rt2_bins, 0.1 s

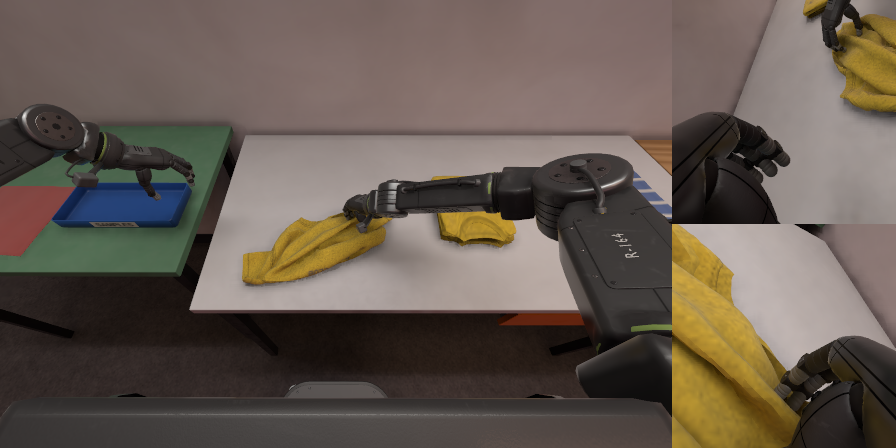R 563 -52 849, 0 0 -100, 80 60 0, 39, tips 13 13 105, 18 64 105, 4 65 105, -11 65 102, -23 67 92. L 521 356 1032, 0 0 -100, -61 79 0, 59, tips 13 -4 105, 18 -75 106, 3 -76 105, -10 -76 102, -24 -78 90. Base. Head 0 54. Camera 127 2 1453, 58 0 -82, 0 -100 0

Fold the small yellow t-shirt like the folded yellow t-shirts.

0 128 128 128 128 128 128 158 128 130 128 128 126 128 128 127 128 128 127 128 128 127 128 128 128 128 128 128 128 67 128 128 128 128 128 128 128 128 128 128 128 128 128 128 128 128 128 128 128 128
